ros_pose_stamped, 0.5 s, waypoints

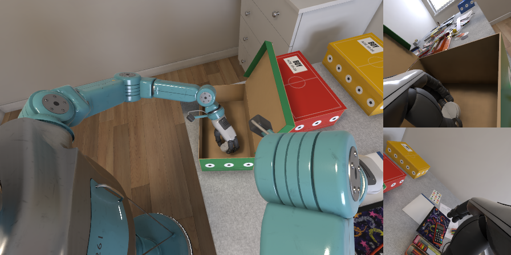R 585 -66 404, 0 0 -100, 100 0 0, 96, tips 15 -12 123, 21 106 124, 4 106 125. L 504 248 35, -8 -14 -99, -54 84 -7, 30, tips 15 -23 124, 22 -67 125, 4 -69 126. Camera 393 -136 784, 1 57 -82, 97 -20 -13
right_pose: {position: {x: 0.5848, y: -0.0659, z: 0.4040}, orientation: {x: -0.707, y: -0.707, z: 0.000, w: 0.000}}
right_gripper: {position: 0.0960}
right_thumb: {thumb_x: 0.0150, thumb_y: -0.0119, thumb_z: 0.1231}
right_index: {index_x: 0.0212, index_y: 0.1056, index_z: 0.1243}
right_middle: {middle_x: 0.0040, middle_y: 0.1061, middle_z: 0.1253}
left_pose: {position: {x: 0.5045, y: 0.2479, z: 0.0349}, orientation: {x: 0.282, y: -0.956, z: 0.055, w: 0.059}}
left_gripper: {position: 0.0300}
left_thumb: {thumb_x: 0.0151, thumb_y: -0.0230, thumb_z: 0.1245}
left_index: {index_x: 0.0215, index_y: -0.0674, index_z: 0.1249}
left_middle: {middle_x: 0.0041, middle_y: -0.0687, middle_z: 0.1255}

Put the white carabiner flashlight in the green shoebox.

right_pose: {position: {x: 0.5847, y: -0.0659, z: 0.4040}, orientation: {x: -0.707, y: -0.707, z: 0.000, w: 0.000}}
left_pose: {position: {x: 0.5046, y: 0.2479, z: 0.0232}, orientation: {x: 0.282, y: -0.956, z: 0.054, w: 0.057}}
left_gripper: {position: 0.0380}
left_thumb: {thumb_x: 0.0150, thumb_y: -0.0176, thumb_z: 0.1246}
left_index: {index_x: 0.0216, index_y: -0.0730, index_z: 0.1250}
left_middle: {middle_x: 0.0041, middle_y: -0.0748, middle_z: 0.1257}
